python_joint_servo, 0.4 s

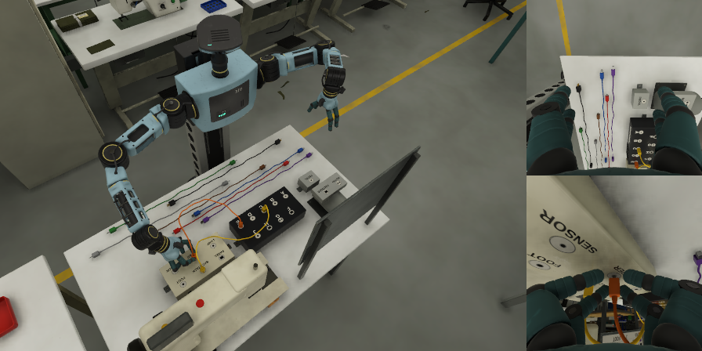R joints 84 83 -101 79 125 -58 -162, 491 -458 78, 32 43 -84, -81 59 0, 20, tips 19 -19 109, 19 18 108, -19 13 129, -19 -13 130. L joints 108 77 -83 121 -74 108 46, 371 309 276, 0 0 -100, 100 0 0, 112, tips 19 66 131, 19 -66 131, -19 -66 131, -19 66 131. Torso joints 677. Base. Camera 969 -558 1306, -41 38 -83, 61 79 6
right.servo_j([1.463, 1.442, -1.767, 1.374, 2.183, -1.019, -2.822])
right.gripper.move(0.020)
right.move_thumb(0.019, -0.019, 0.109)
right.move_index(0.019, 0.018, 0.108)
right.move_middle(-0.019, 0.013, 0.129)
right.move_ring(-0.019, -0.013, 0.130)
left.servo_j([1.877, 1.350, -1.455, 2.108, -1.288, 1.888, 0.807])
left.gripper.move(0.112)
left.move_thumb(0.019, 0.066, 0.131)
left.move_index(0.019, -0.066, 0.131)
left.move_middle(-0.019, -0.066, 0.131)
left.move_ring(-0.019, 0.066, 0.131)
torso.move(0.677)
base.move(0.000, 0.000, 0.000)

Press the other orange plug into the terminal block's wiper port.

right.servo_j([1.448, 1.431, -1.773, 1.366, 2.183, -1.002, -2.828])
right.gripper.move(0.021)
right.move_index(0.019, 0.018, 0.109)
right.move_middle(-0.019, -0.001, 0.123)
right.move_ring(-0.019, 0.002, 0.123)
left.servo_j([1.877, 1.345, -1.456, 2.103, -1.289, 1.888, 0.807])
